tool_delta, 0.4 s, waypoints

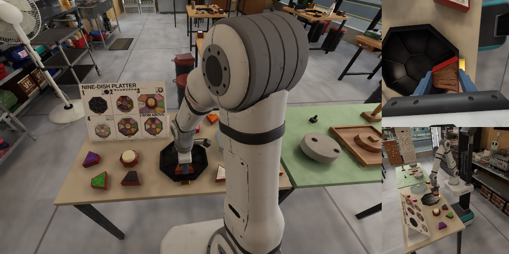R -26 613 387, 0 100 -1, 10 -1 -100, 55. Base. Camera 1486, 0 70 71, 100 0 0

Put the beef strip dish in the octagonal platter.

R500500502500500500490 B500500500
